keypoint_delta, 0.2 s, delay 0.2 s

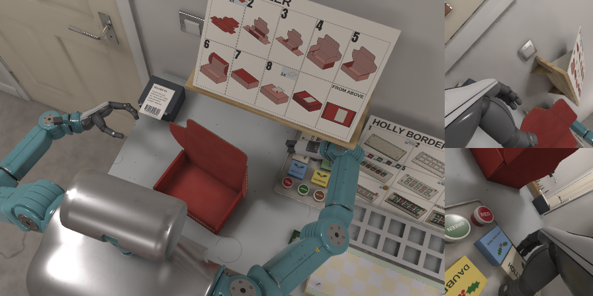R 264 1398 564, 6 97 22, -93 -3 38, 68, tips 15 5 125, 21 88 126, 4 88 125. L -278 1241 594, 87 1 -49, -49 0 -87, 60, tips 15 -10 124, 21 -84 125, 4 -84 125. Base. Camera 2281, 0 92 39, 100 0 0

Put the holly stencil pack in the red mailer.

R500501500494500503509501497t500504500i500496500m500495500 L500500500498500496502500504t500500500i500499500m500500500 B500500500
